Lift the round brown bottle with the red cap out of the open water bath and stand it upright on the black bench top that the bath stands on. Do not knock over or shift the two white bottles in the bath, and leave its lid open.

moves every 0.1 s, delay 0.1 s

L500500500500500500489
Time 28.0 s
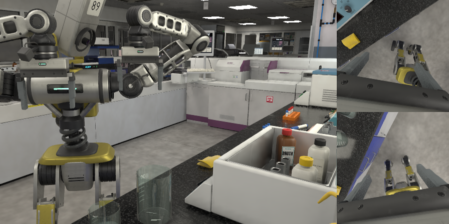C512 R419539444500600500401500487110e349501441 L477532480500600500401500486110e524491532

L508501500498497498500
L520503499494492495490
L533505500492488493500
L543507500491487493489
L548508500492488493500e517541513
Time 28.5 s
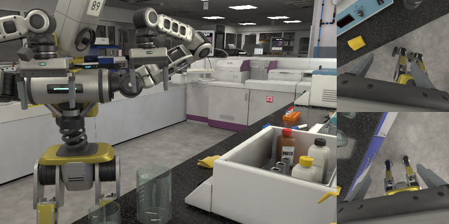C512 R419539444500600500401500487110e349501441 L487533479508599492404505474078e528497535

L550507501493488493500e513540514
L546506501493489493489e511540509
L537505501494492494500e507533506
L531505500496493495500e501517513
L529504501496493495500e493501525
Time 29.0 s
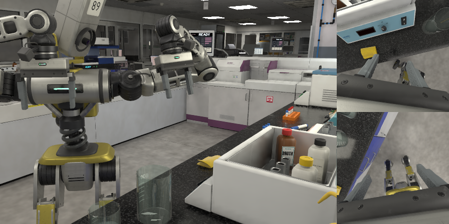C512 R419539444500600500401500487110e349501441 L510537479520596481411510456067e535519540

L534504501495492495489e485489538
L545507502493490494500e475481548
L553508502492488493500e473480544
L556508503491488492500e478489531
L556508502491488492500
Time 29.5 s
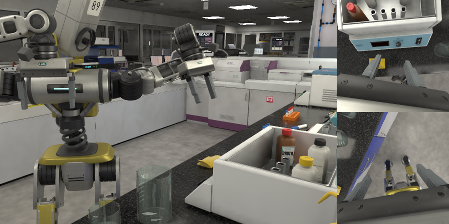C512 R419539444500600500401500487110e349501441 L529540479531592476420512441056e526514559

L557508502491487492500
L556509502491487492500
L555510502491487492500
L554510502491487492500
L552510502491487492500
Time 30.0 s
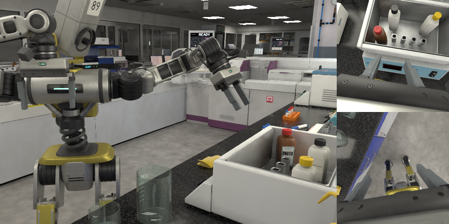C512 R419539444500600500401500487110e349501441 L562545480551581472440510421056e522514566

L547510502491487492500e504505497
L540510501491487492500e505506496
L533508500491488492500e505505495
L526507501491488492500
L518504501493490494500
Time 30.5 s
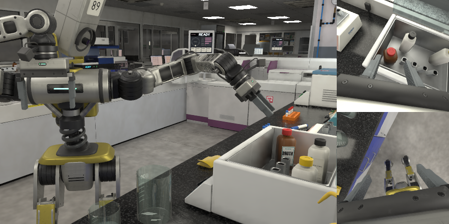C512 R419539444500600500401500487110e349501441 L584550481568569473460503408056e523516564

L508502500496494497500
hold
hold
hold
L508512496500500500495
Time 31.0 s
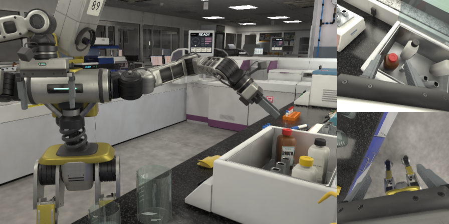C512 R419539444500600500401500487110e349501441 L587551481572564475468500405056e524516563

L516523491500500500490
L519527490
L517524493500501499500
L513519496
L509514497
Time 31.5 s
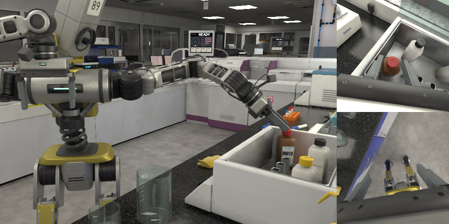C512 R419539444500600500401500487110e349501441 L595563478572564475467500406046e528518558

L505508498
hold
hold
L500499500501500500460
L500500500501500500460
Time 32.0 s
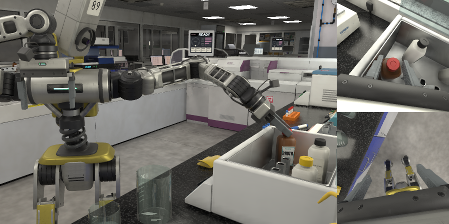C512 R419539444500600500401500487110e349501441 L596565477573564475467500406045e529519557

L500500499500500500468
hold
L500500500
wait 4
L500489499
L500476499e499502502
L500462498e500501500
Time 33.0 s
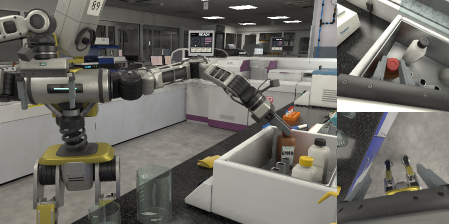C512 R419539444500600500401500487110e349501441 L596564477572564475467501406028e529519556

L500454496e502501497
L501449493e505502491
L501447492e507504487
L501450492
L501457493
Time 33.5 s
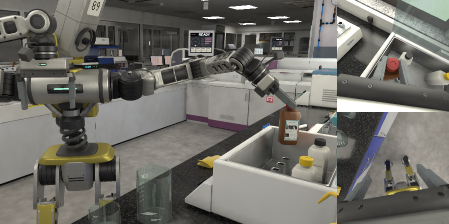C512 R419539444500600500401500487110e349501441 L597540474572565475467500406028e531520553

L500475496
L500490499
hold
hold
hold
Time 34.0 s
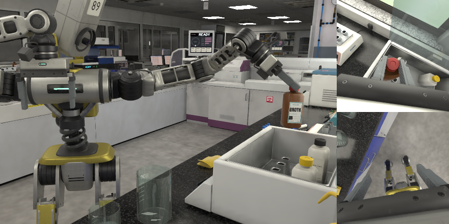C512 R419539444500600500401500487110e349501441 L597529472572564475467500406028e533521548

L496499509500494500500
L492499520500488500500
L488499530500486499500
L485499536500486500500e489492521
L483499541500486500500e487494524
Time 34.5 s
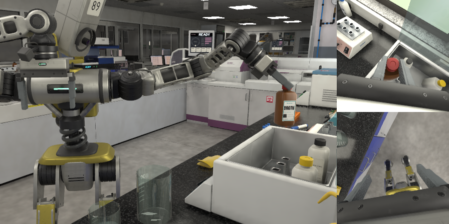C512 R419539444500600500401500487110e349501441 L594529482576564487483501402028e531519552

L482500545500486500500e484494526
L482501547500485500500
L481502547500485501500
L481505546500486501500
L481509545500486500500e478499526
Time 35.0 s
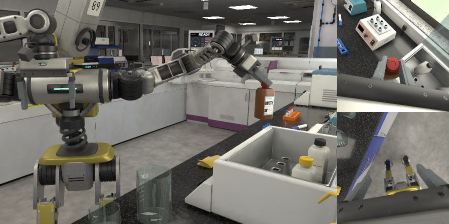C512 R419539444500600500401500487110e349501441 L584530506577564507509500400028e522515566

L482514544500486500500e479504524
L483520542500486500500
L485526538500485500500
L486532533500485500500
L489538527500486501500e491505508
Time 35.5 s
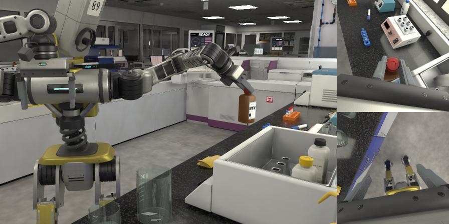C512 R419539444500600500401500487110e349501441 L576540528573564527535500406028e510516579

L491541522500486500500e497507504
L493542515500486500500e505506498
L495541510500486500500e511505493
L497536505500486500500e516505488
L498530503500487500500e517500484
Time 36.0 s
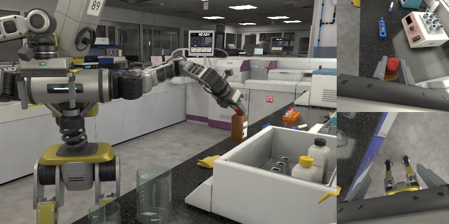C512 R419539444500600500401500487110e349501441 L572560537564564543555500417028e510519580

L499524501500492500500e512492487
L499519501
L499512500
L499506500
L500502500
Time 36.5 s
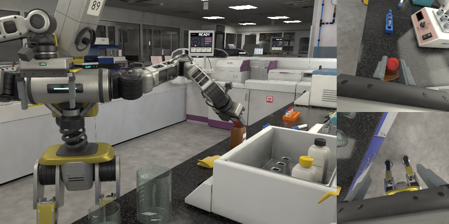C512 R419539444500600500401500487110e349501441 L572573538559564550565500424028e515518575

hold
hold
L500501500500500501522
hold
hold
hold
